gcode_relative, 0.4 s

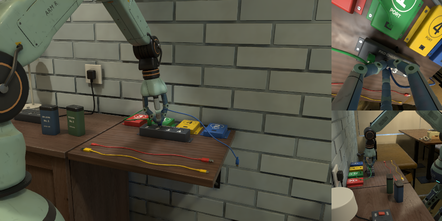R 528 -164 863, 3 -16 -99, -15 -98 15, 4, tips 0 -9 145, 10 4 147, -10 4 146. Base. Camera -418 -411 1159, 94 22 -26, 23 -97 1

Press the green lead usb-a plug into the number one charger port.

G91 G1 X0.8 Y-0.2 Z0.2 A1.9 B-0.3 C0.0 S0.0
M100 (thumb) 0.0 -0.8 1.0
M100 (index) 1.2 0.6 0.7
M100 (middle) -1.3 0.2 0.8
